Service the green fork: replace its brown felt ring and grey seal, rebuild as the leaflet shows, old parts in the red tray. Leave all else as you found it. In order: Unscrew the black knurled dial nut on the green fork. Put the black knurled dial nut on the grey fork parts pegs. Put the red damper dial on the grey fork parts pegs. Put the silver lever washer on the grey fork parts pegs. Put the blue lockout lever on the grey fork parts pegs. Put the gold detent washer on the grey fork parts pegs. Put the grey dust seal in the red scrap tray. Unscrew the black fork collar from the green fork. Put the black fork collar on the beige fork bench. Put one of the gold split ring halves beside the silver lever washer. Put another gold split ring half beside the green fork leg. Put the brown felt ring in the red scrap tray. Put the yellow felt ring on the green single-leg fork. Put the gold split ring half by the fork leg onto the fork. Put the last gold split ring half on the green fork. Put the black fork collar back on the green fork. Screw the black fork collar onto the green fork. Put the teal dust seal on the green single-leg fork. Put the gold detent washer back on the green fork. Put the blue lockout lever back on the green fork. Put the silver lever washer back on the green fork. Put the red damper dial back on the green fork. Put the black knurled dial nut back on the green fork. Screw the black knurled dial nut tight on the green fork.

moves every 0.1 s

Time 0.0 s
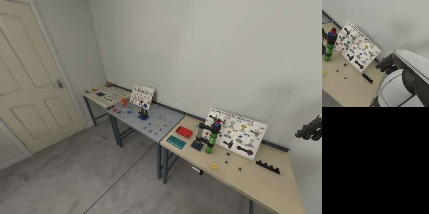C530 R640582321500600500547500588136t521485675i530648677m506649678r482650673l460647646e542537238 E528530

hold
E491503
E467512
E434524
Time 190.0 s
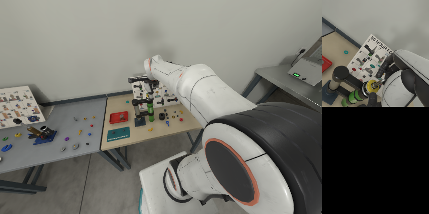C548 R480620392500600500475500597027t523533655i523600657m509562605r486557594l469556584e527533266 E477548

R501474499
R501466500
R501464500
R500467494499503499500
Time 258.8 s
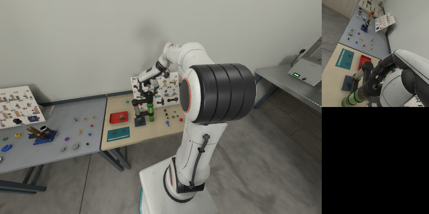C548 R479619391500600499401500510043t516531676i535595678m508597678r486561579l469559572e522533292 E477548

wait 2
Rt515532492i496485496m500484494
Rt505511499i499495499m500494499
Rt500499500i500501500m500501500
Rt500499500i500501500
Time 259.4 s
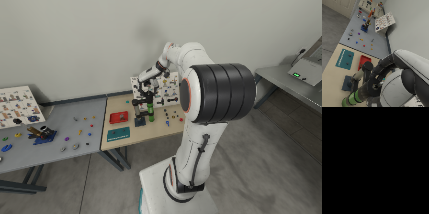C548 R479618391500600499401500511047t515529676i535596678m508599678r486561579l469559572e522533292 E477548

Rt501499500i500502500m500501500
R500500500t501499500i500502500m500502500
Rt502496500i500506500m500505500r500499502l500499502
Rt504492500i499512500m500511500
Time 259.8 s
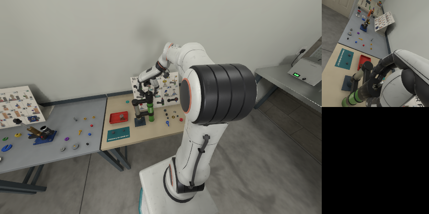C548 R478619391500600499401500512055t517526676i535602678m508603678r486560581l469559573e522533292 E477548

Rt504489500i499515500m500514500r500497508l501497507
R501499499t503493500m501509500r500498505l501498504
Rr500499503l501498507
Rt501500500r500498505l501499506
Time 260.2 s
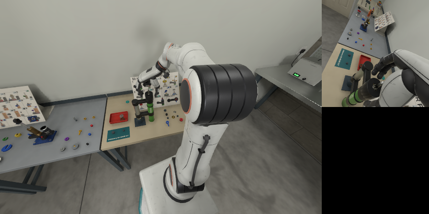C548 R479619391500600499401500513076t521517676i534614678m509614678r486558587l469556581e522533292 E477548

hold
R501499501500502500500r500499504
R501498502501504499500r500500503l501500501
Rr500501502
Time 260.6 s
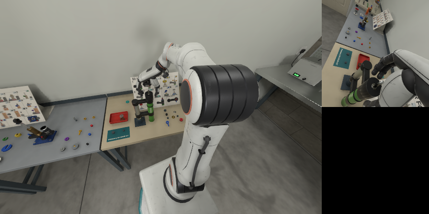C548 R479618392500600500401501516076t521518676i534614678m509614678r486556593l470555584e522533291 E477548

R500497499500501500500r500501502
R501491499r500501501
R501483499
R501479499
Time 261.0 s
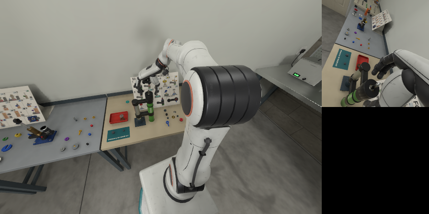C548 R479613392500600500401500516076t521518676i534614678m509614678r486557594l470555584e522533290 E477548

R501481500
R500489499
R500496499
hold
hold
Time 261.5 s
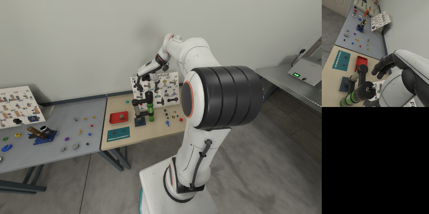C548 R479609392500600500401500516076t521518676i534614678m509614678r486557594l470555584e522533289 E477548

Rt500499500i499502500m500499499
Rt500492502i497510502m499485493
Rt500481501i493522501m498462473
Rt500473499i492526499m499454447
Rt500477497i491520496m501470442
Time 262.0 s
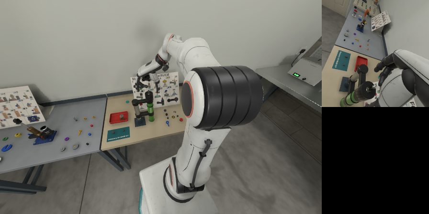C548 R479609392500600500401500517087t521498678i527639679m507573645r486557594l470555584e522533289 E477548

Ri494510497m502489462
Rm501498486
Rm500499495
hold
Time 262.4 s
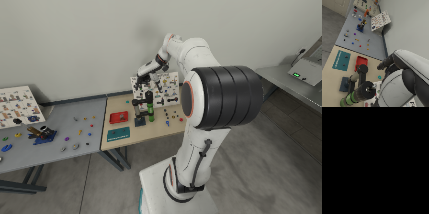C548 R479609392500600500401500516099t521485675i521648676m509562606r486557594l470555584e522533289 E477548

hold
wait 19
R501490500t500509502i500497501
R499480501500501500500t500514502i500492502
R490477507501503500500t500516501i500488501
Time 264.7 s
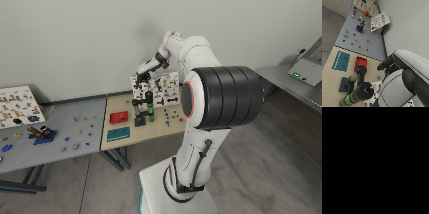C548 R479605392500600500401500517088t521493677i521642678m509562606r486557594l470555584e522533289 E477548

R479482514500505500500t500511500i500491500
R467489524500508500500t500510500i500493499
R460494530501510500500t500512500i500492500
R456497532502512500500t500512500i500489500
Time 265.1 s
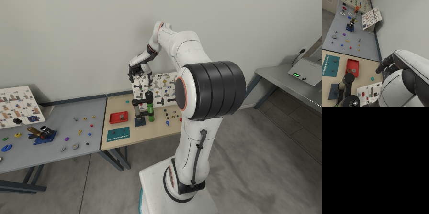C548 R466600402501600499404502528065t521509677i521629679m509562606r486557594l470555584e519534297 E477548

R455498532503513500500t500510500i500490500
R455499532503514501500t500508497i500491499
R455499532503514501500t500508491i500490497
R455500533504515501500t501509484i500488489
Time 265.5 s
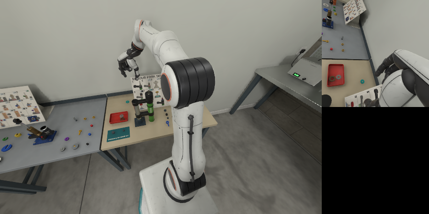C548 R446600416503600500412503547044t521523673i521615677m509562606r486557594l470555584e512538308 E477548

R455500533504516501500t500505489i501487481
R456500532504516501500t501504491i502489483
R456501532504515500500t502508492i502491491
R459506529503514500500t502509494i501497498
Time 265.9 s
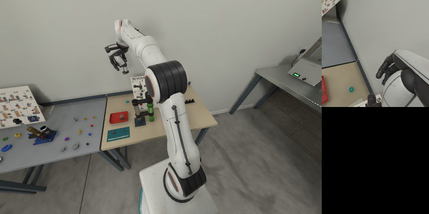C548 R427601431504600501425502566027t523532658i524598657m509562606r486557594l470555584e501546321 E477548

R464513526503513500500t500503497i500497500
R469522523503512500500i500498500
R475529520503512500500
R482538515503512500500t500503500
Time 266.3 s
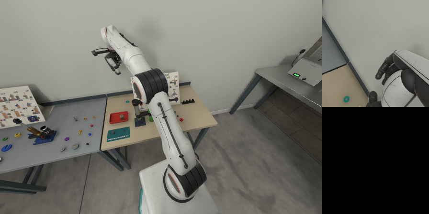C548 R413610441506600502439502579022t523535655i524596657m509562605r486557594l470555584e490558330 E477548

R489545510503511500500t501503500
R495551504502511500500
R499554502502511500500
R501555500502508500500
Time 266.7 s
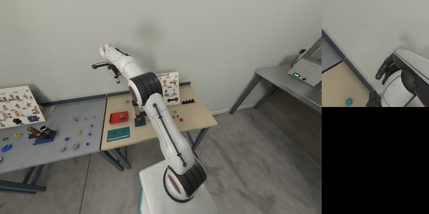C548 R410631444507600502454501589019t524538655i524595657m509562605r486557594l470555584e486561331 E477548

R502557499501505499500
R503555500
R504555500501501500500
R506556500
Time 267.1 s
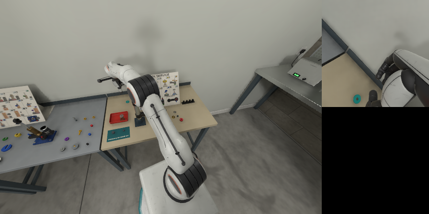C548 R410656444508600502458501591019t524538655i524595657m509562605r486557594l470555584e483565333 E477548

R507555500
R511553502
R515550503
R514539502
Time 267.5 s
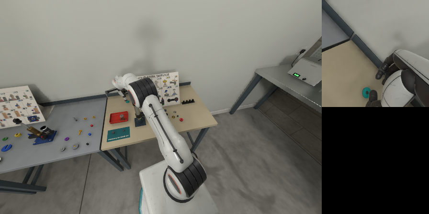C548 R414679445508600503458501591019t524538655i524595657m509562605r486557594l470555584e482571338 E477548

R510528501
R505514500
hold
hold
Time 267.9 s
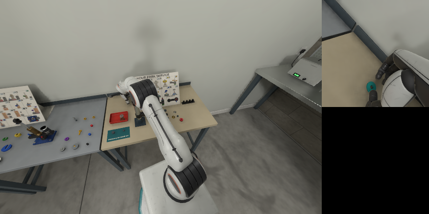C548 R416687445508600503458501591019t524538655i524595657m509562605r486557594l470555584e482573340 E477548

hold
hold
R501505501
R501510502
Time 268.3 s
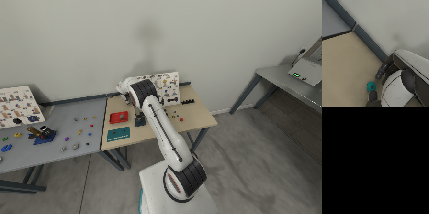C548 R416689446508600503458501591019t524538655i524595657m509562605r486557594l470555584e481574340 E477548

R501512501
R501508500
hold
R501500500
